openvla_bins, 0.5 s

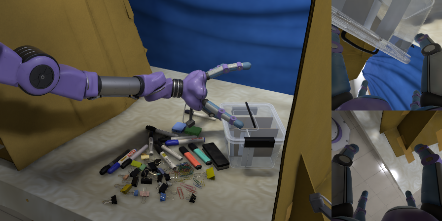R 307 302 607, 8 67 74, 98 9 -19, 195, tips 0 -110 179, 109 0 179, 0 109 179, -109 0 179. L 227 -55 1183, 99 8 14, -15 73 66, 195, tips 0 109 179, 146 0 158, 0 -110 179, -146 0 158. Camera 708, 0 -87 -50

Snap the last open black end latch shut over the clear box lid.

128 128 128 128 128 128 255 128 128 128 128 128 128 128 128 128 128 128 128 127 135 116 125 140 131 254 128 128 128 128 128 128 128 128 128 128 128 128
